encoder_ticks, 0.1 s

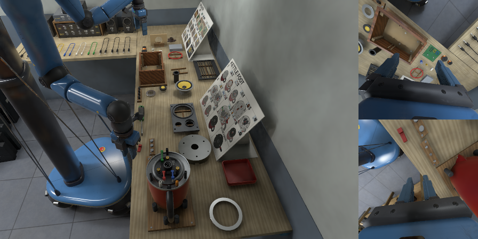R joints 54 -10 103 0 -93 77, 248 -453 124, -1 0 -100, 75 -66 0, 26. L joints 12 18 97 0 -114 -3, 520 309 270, 0 0 -100, -16 99 0, 94. Torso joints 827. Base. Camera 229 -1019 841, 27 66 -70, 93 -38 0
2667,1932,3224,2044,988,2925,26,2184,2250,3147,2048,747,2016,94,827,0,0,2048

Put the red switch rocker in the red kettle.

2556,1912,3207,2052,1027,2974,26,2184,2250,3148,2048,746,2016,94,827,0,0,2048
